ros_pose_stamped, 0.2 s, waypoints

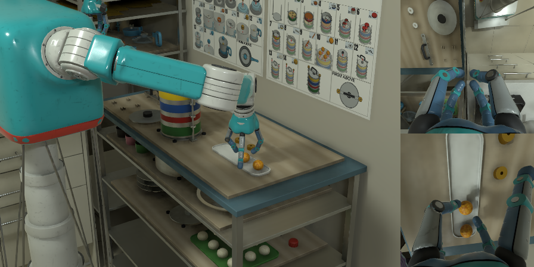R 496 -307 57, 15 12 -98, 66 -75 1, 34, tips 0 -24 123, 96 0 109, 0 24 123, -92 0 112. L 366 327 302, 0 1 -100, -78 -63 -1, 17, tips 0 15 123, 16 0 123, 0 -15 123, -15 0 123. Base. Camera -493 -1446 750, 54 74 -39, 80 -60 -2
right_pose: {position: {x: 0.4960, y: -0.3071, z: 0.0570}, orientation: {x: -0.931, y: -0.353, z: -0.092, w: 0.030}}
right_gripper: {position: 0.0344}
right_thumb: {thumb_x: 0.0000, thumb_y: -0.0240, thumb_z: 0.1233}
right_index: {index_x: 0.0961, index_y: 0.0000, index_z: 0.1087}
right_middle: {middle_x: 0.0000, middle_y: 0.0238, middle_z: 0.1231}
right_ring: {ring_x: -0.0921, ring_y: 0.0000, ring_z: 0.1121}
left_pose: {position: {x: 0.3663, y: 0.3272, z: 0.3021}, orientation: {x: -0.903, y: 0.430, z: 0.002, w: 0.004}}
left_gripper: {position: 0.0173}
left_thumb: {thumb_x: 0.0000, thumb_y: 0.0153, thumb_z: 0.1231}
left_index: {index_x: 0.0156, index_y: 0.0000, index_z: 0.1231}
left_middle: {middle_x: 0.0000, middle_y: -0.0154, middle_z: 0.1228}
left_ring: {ring_x: -0.0151, ring_y: 0.0000, ring_z: 0.1232}
base: {forward: 0.0000, left: 0.0000, turn_left: 0.000}

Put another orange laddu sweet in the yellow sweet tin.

right_pose: {position: {x: 0.4958, y: -0.3066, z: 0.0422}, orientation: {x: -0.931, y: -0.353, z: -0.093, w: 0.030}}
right_gripper: {position: 0.0350}
right_thumb: {thumb_x: 0.0000, thumb_y: -0.0237, thumb_z: 0.1235}
right_index: {index_x: 0.0955, index_y: 0.0000, index_z: 0.1088}
right_middle: {middle_x: 0.0000, middle_y: 0.0246, middle_z: 0.1230}
right_ring: {ring_x: -0.0960, ring_y: 0.0000, ring_z: 0.1082}
left_pose: {position: {x: 0.3660, y: 0.3271, z: 0.3019}, orientation: {x: -0.903, y: 0.430, z: 0.002, w: 0.004}}
left_gripper: {position: 0.0172}
left_thumb: {thumb_x: 0.0000, thumb_y: 0.0146, thumb_z: 0.1223}
left_index: {index_x: 0.0155, index_y: 0.0000, index_z: 0.1237}
left_middle: {middle_x: 0.0000, middle_y: -0.0157, middle_z: 0.1229}
left_ring: {ring_x: -0.0154, ring_y: 0.0000, ring_z: 0.1233}
base: {forward: 0.0000, left: 0.0000, turn_left: 0.001}
